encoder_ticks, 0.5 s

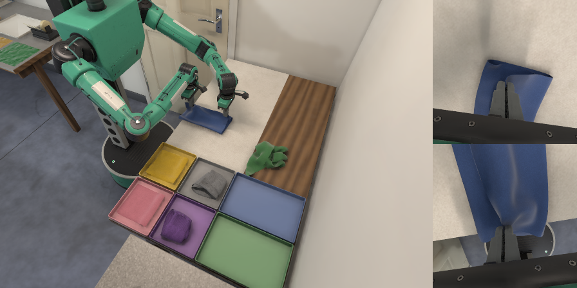R joints 64 14 -81 105 65 -98 87, 466 39 63, 0 0 -100, 1 -100 0, 2. L joints 60 12 -58 75 54 -103 51, 664 45 69, 0 0 -100, 1 -100 0, 2. Torso joints 622. Base. Camera 1018 -820 1013, -26 56 -79, 90 43 0
2774,2209,1122,3242,2792,937,3034,2,2725,2182,1383,2899,2660,881,2627,2,622,0,0,2048

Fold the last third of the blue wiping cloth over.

2795,2288,1164,3318,2839,903,3023,0,2773,2105,1391,2860,2664,839,2661,0,622,0,0,2048
